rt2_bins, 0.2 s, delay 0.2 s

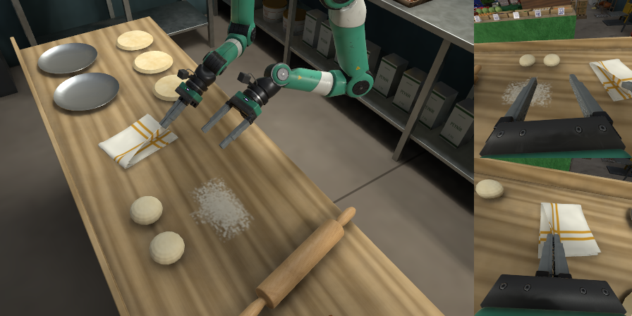R 392 -30 53, 83 11 -55, 13 -99 0, 1. L 329 185 140, 91 12 -41, 14 -99 0, 68. Base. Camera 665 839 825, -36 -59 -72, -85 53 0

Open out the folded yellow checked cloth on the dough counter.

0 130 116 150 129 115 125 252 130 124 125 128 128 125 38 128 128 128
